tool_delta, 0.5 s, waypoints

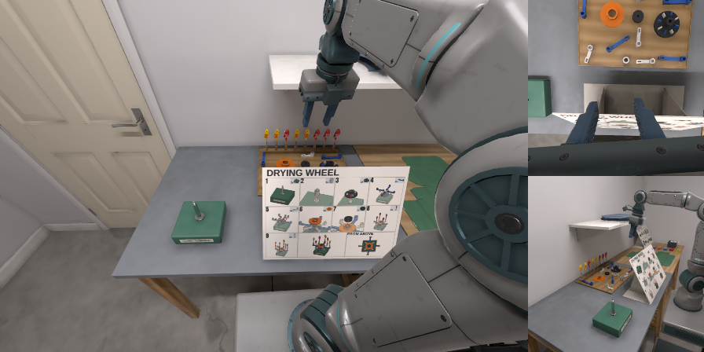R 134 233 448, -2 98 22, 99 0 12, 44. Base. Camera 616, 0 69 72, 100 0 0

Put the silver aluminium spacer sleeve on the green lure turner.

R500499499500500499500 B506500485
